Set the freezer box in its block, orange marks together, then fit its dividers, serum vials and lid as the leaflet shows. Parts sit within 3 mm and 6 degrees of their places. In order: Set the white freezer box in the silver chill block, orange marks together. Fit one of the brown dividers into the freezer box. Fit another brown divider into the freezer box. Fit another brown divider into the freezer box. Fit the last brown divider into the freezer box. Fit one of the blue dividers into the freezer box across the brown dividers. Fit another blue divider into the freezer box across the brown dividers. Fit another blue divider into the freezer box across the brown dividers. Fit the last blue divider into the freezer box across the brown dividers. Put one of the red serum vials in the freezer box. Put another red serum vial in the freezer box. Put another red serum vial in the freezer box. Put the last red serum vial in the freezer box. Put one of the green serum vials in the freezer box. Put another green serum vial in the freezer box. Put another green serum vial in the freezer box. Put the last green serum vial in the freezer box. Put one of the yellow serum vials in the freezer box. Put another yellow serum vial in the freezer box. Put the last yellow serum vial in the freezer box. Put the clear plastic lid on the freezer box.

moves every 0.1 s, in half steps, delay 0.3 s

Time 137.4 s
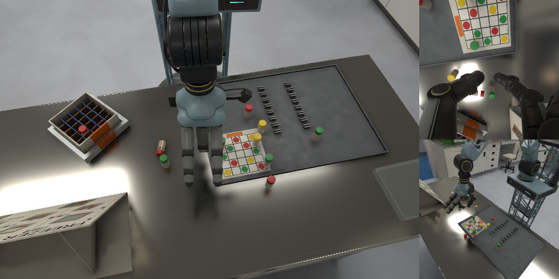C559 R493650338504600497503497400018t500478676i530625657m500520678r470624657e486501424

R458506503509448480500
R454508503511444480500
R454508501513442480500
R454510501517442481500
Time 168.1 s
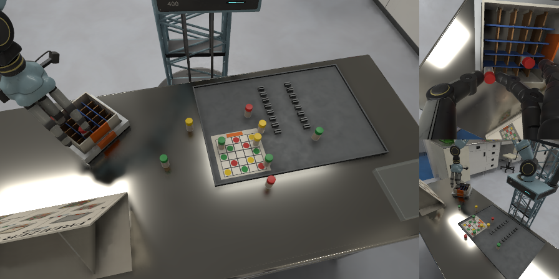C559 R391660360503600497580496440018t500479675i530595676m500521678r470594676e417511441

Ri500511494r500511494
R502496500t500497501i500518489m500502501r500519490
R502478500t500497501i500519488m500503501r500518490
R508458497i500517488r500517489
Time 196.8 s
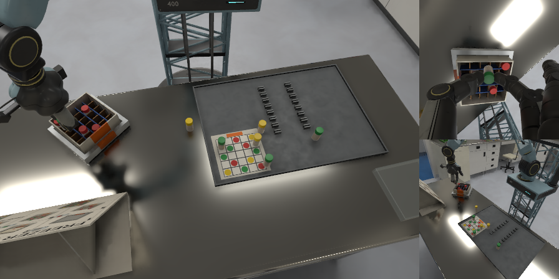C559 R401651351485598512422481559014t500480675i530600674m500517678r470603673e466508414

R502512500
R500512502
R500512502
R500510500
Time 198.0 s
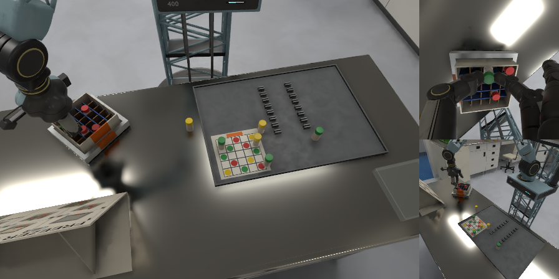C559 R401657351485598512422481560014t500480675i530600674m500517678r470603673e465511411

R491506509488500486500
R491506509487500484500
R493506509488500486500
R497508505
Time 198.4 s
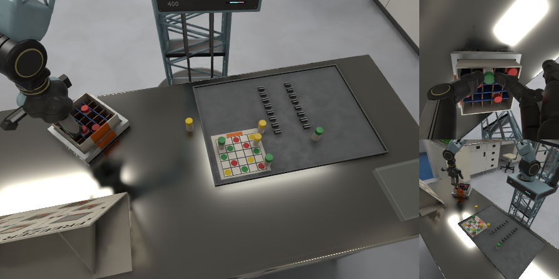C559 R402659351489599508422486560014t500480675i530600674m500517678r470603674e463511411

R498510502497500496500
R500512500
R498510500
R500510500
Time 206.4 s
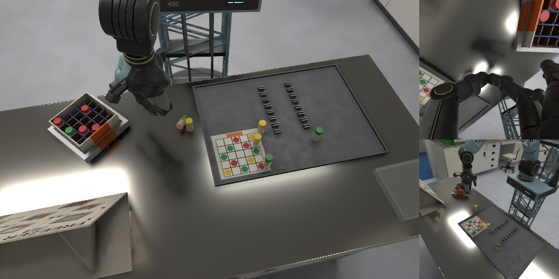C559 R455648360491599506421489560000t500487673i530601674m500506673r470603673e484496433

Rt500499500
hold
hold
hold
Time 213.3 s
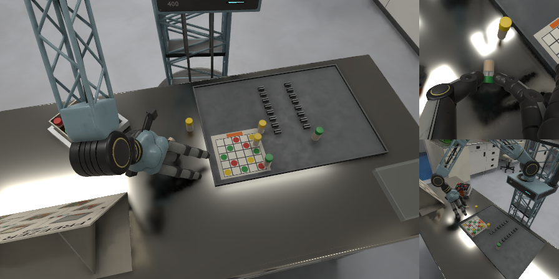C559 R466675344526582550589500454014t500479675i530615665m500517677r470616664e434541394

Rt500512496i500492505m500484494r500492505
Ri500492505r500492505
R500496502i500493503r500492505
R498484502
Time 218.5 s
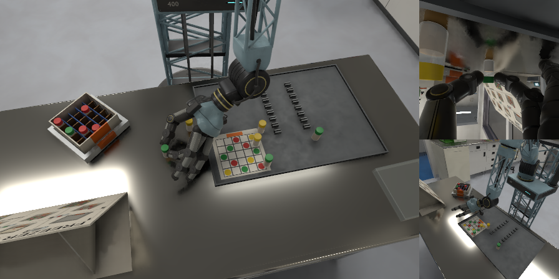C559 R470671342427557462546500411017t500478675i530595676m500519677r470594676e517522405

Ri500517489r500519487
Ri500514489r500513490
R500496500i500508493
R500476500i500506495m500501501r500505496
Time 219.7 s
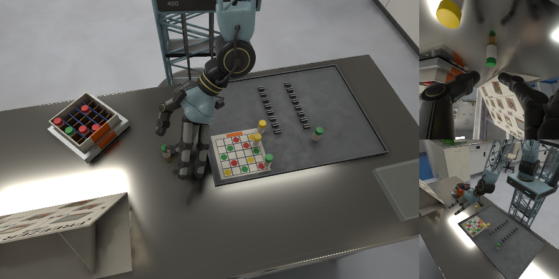C559 R469661343443576469549500413032t500472675i530624657m500527678r470624657e504507417

R495496495517496469500e434490508
R495496495517498469500e428494503
R491496495517498469500e423500500
R493496497517496467500e421504498
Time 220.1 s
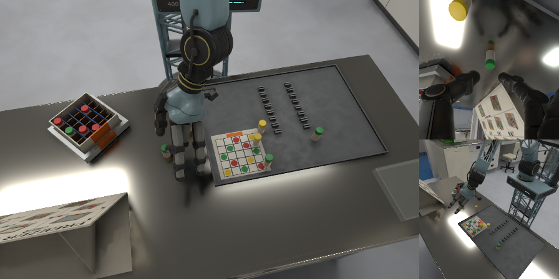C559 R469660342463591479551501414032t500472675i530624657m500527678r470624657e489502422

R493498497519496467500e424510494
R493498495516498471500
R497500494512498476500
R498500498509500482500
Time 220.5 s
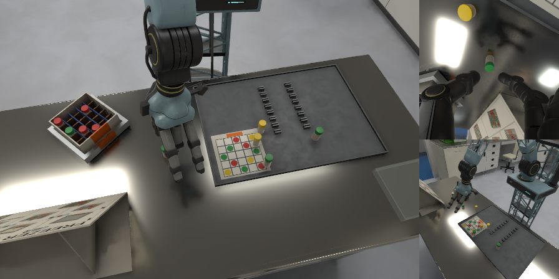C559 R468659342484598490553500415032t500472675i530624657m500527678r470624657e475502422

R498500500506500489500
R500500500505500493500
hold
hold
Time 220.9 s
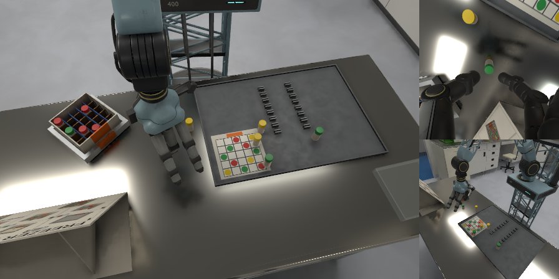C559 R467659342498600499554500416032t500472675i530624657m500527678r470624657e463504421

hold
R498518498
R495536495
R495542495
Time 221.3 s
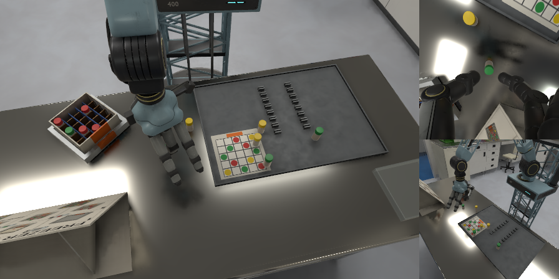C559 R468659342500600500554500416032t500472675i530624657m500527678r470624657e461505420

R498536498
R500526502
R502518500
R502508500
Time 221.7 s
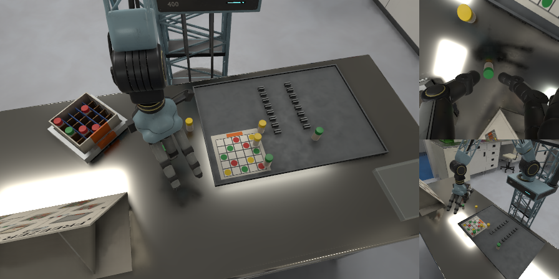C559 R467666341500600500554500416032t500472675i530624657m500527678r470624657e460508416

Rt500501501m500497500
Rt500504501m500494500
R500500500t500508500
Rt500505500m500494500
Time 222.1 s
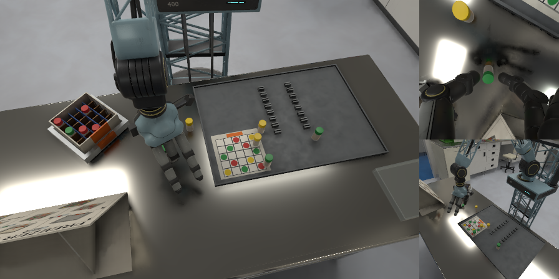C559 R467669341500600500554500416032t500472675i530624657m500527678r470624657e460510413

Rt500506500m500495500
Rt500503499m500494498
Rt500510497i500495504m500484494r500495504
Rt500516494i500493506m500475489r500493506
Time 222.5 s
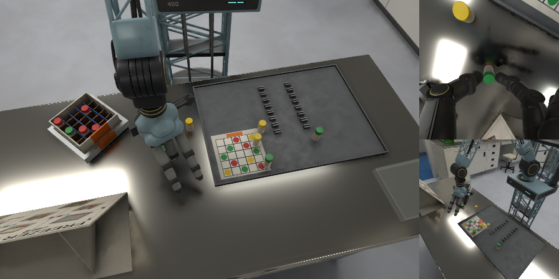C559 R467669341500600500554500416020t500477676i530624657m500520679r470624657e460510413

R500496500t500516494i500493506r500492506
R498476502i500492506m500478491r500492506
R497452505t500513495i500492506m500480492r500492506
R489422508498498498500t500512495i500492506m500481492r500492505
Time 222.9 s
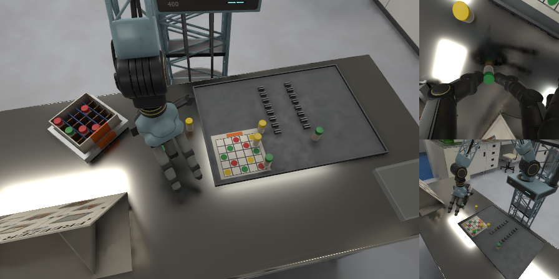C559 R467669341500600500554500416014t500479676i530620661m500517678r470620661e460510413

R476408512497494496500t500511496i500492505m500483493r500492505
R441430525499488492500i500492505r500492505e489464560
R410464536498482488500t500510496i500492505m500484494r500492505e487476545
R393488543498480486500i500492504r500492505e481486531
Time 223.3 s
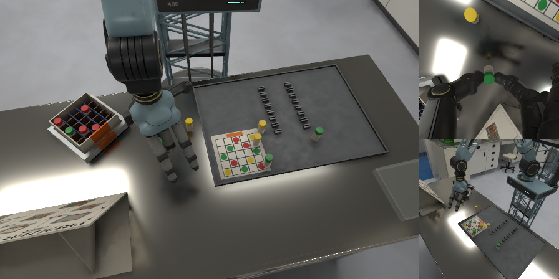C559 R465657342501600499555499417014t500480676i530611668m500517678r470610668e460505420

R388494548498480486500r500491504e475494522
R388496550500480486500m500485494r500493503e476500514
R390494549500480486500i500496502r500495502e475504506
R396494547500482486500e462506506
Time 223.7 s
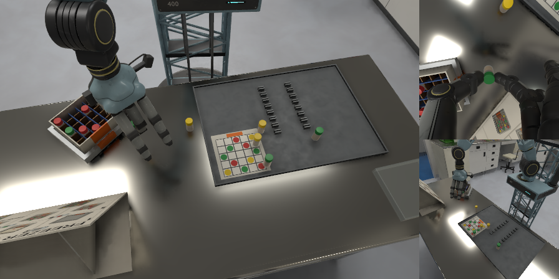C559 R447650350510600498565492425014t500480676i530601674m500518678r470601673e457499431

R413496540500484488500
R434502529500488490500
R454510519501492494500
R472514513502494498500
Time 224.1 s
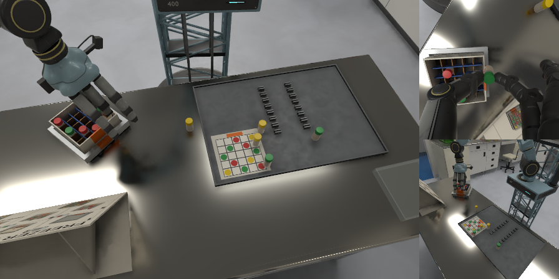C559 R424648360520598499574484434014t500480675i530596676m500518678r470595676e450499434

R484516504
R494514501
R498508500500500500500
hold
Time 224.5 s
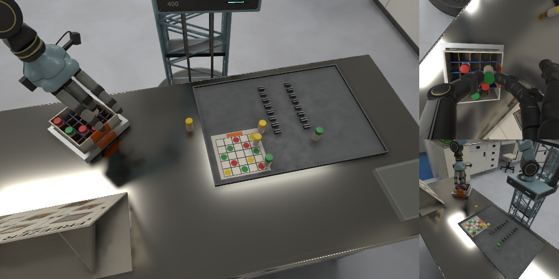C559 R416650364525597501577481439014t500480675i530596676m500518678r470595676e442502434

hold
hold
R502500500
R506504499
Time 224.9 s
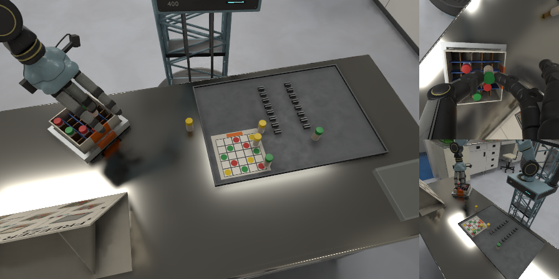C559 R415652364525597501577481439014t500480675i530596676m500518678r470595676e441503433

R506508497
R504510497
R502510498
R500510500
R500510500
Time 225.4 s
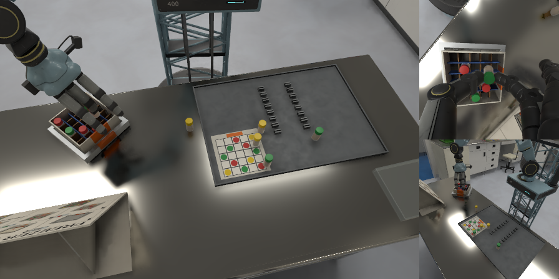C559 R416653363525597501577481439014t500480675i530596676m500518678r470595676e441503432

R500512500
R500510500
R500508500
R496506501
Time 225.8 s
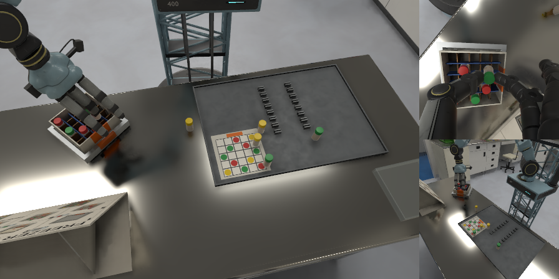C559 R416655363525597501577481439014t500480675i530596676m500518678r470595676e440504431

R494506501
R492506499
R498506500499500506500
R506506501498500514500
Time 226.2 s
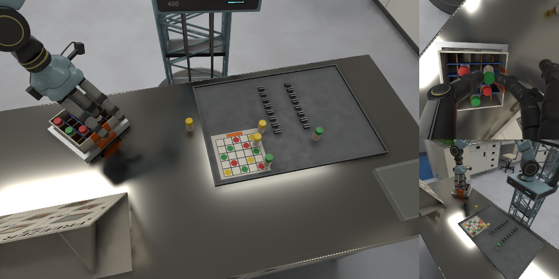C559 R416657363525597501577481439014t500480675i530596676m500518678r470595676e439505430

R512504502497500521500
R514504502497500523500
R512504502497500523500
R512504500497500519500
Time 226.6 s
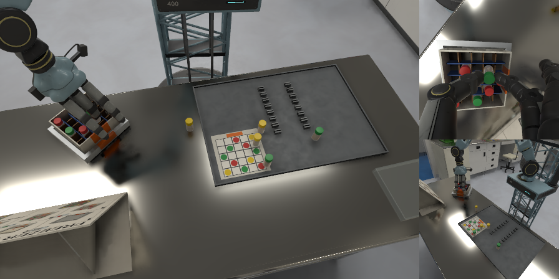C559 R415658363518598500578485439014t500480675i530596676m500518678r470595676e441505430

R506506501498500512500
R502510500
R500510500
R500512502
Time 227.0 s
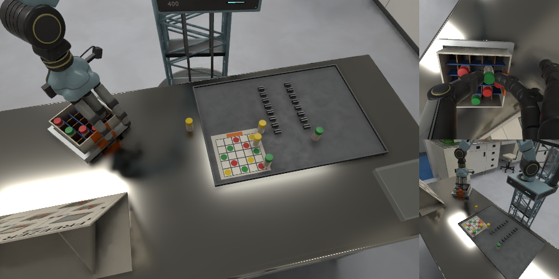C559 R418660363504600498579495439014t500480675i530595676m500518678r470595676e450501430

R500510502
hold
hold
hold
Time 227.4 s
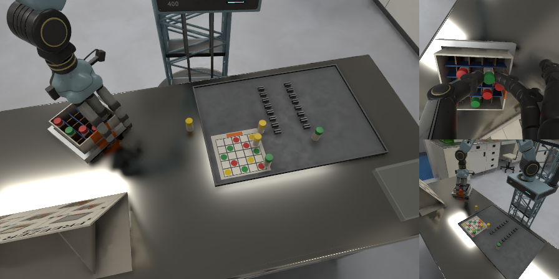C559 R418662363503600498579496439014t500480675i530595676m500518678r470595676e451502428

hold
R500502500t500508498i500499500m500488496
Rt500503499m500496499
Rt500499500i500501500m500501500
Ri500501500
Rt500499500
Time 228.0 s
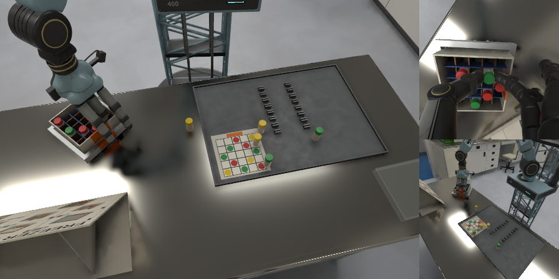C559 R418663363503600498579496439015t500480676i530595676m500518678r470595676e450502428

Rt500499500m500500499
Rt500497500m500502500
Rt500494500i500509495m500506500r500510495
Ri500517490r500517491
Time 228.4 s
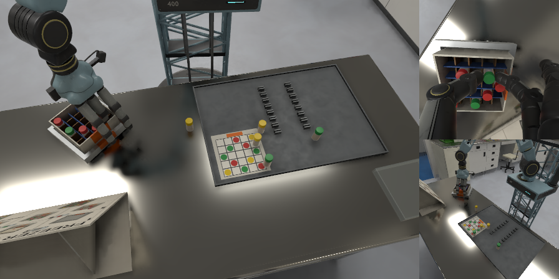C559 R418663363503600498579496439018t500478676i530596676m500520678r470595676e450502428

Rt500497500i500517490m500503500r500517491
Ri500516489m500502500r500516489
Ri500514490m500502500r500514489
R500496500t500499500m500504500r500511491
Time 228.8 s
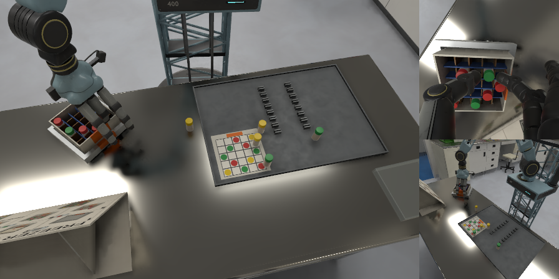C559 R418663363503600498579496439027t500473676i530607670m500523678r470606670e450502428

R500476500i500507495m500505501
R506454497r500504497
R535442489t500499500m500501500
R569446477m500499500
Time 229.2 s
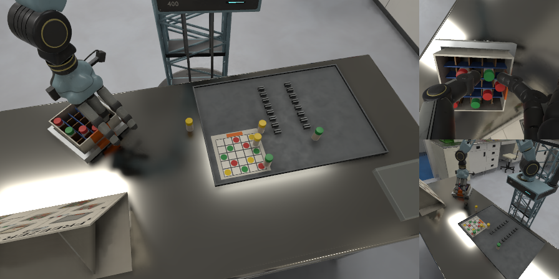C559 R418662363503600498579496439030t500472676i530622659m500525678r470622659e450502428

R605468470i500501499
R627490468
R633504467502500502500
R630506466i500502498
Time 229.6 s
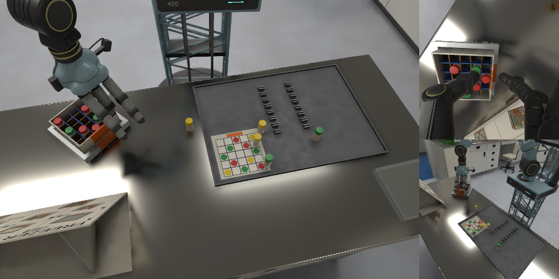C559 R428651360503600497579496439032t500472676i530623658m500527678r470625657e457497434

R629504468
R627502470
R629502472500498500500e558506483
R633502469
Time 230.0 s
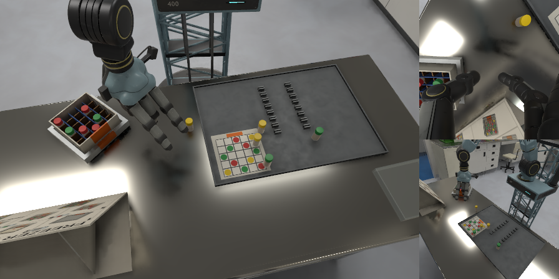C559 R456651353502600498579498439032t500471676i530623659m500527678r470625657e469497432

R632504465
R628508464502500500500
R630508464
R634502461
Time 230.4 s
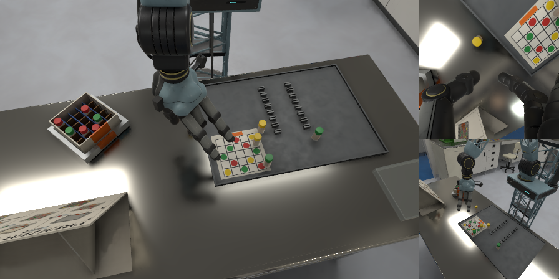C559 R484652347501600499580498439032t500471676i530623659m500527678r470625657e481498428

R630498464
R622500467
R607506471500500500500
R590512478
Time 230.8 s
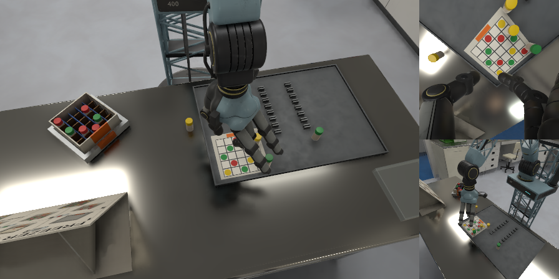C559 R512652339501600500579500439032t500471676i530623659m500527678r470625657e493502422

R560518485
R535520491
R517520495
R508516499
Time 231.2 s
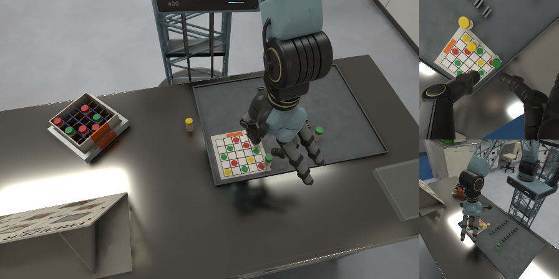C559 R534654334500600501579500439032t500471676i530623659m500527678r470625657e504508416

R502508500
hold
hold
R498518500
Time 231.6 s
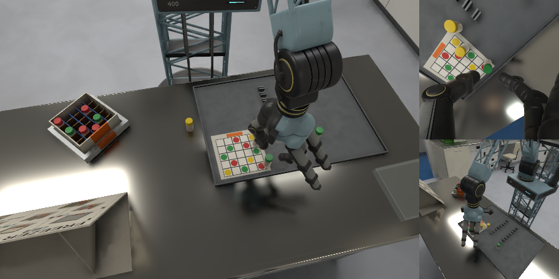C559 R537658333500600500579500439032t500471676i530623659m500527678r470625657e507511413

R496534501
R496540503
R497534505i500503497
R497524505
